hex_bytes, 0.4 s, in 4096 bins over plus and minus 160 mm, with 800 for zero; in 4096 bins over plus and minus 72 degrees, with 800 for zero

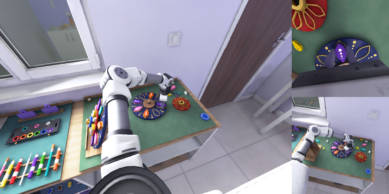R 125 636 561, 1 100 1, -22 2 -98, 35. Base. Camera 1440, 0 71 71, 100 0 0

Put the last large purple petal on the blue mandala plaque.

7F780D8357E17F87E3C7F800800800
